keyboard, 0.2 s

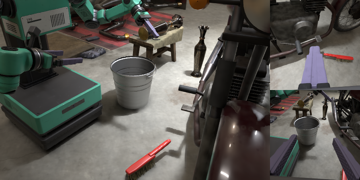R -228 354 773, 47 33 82, 85 7 -52, 80. L 103 403 1128, 55 56 -61, -64 -18 -75, 0. Camera 921, 0 54 84, 100 0 0

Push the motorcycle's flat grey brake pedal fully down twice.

L> d28 r8 s37 i4 q2 j2
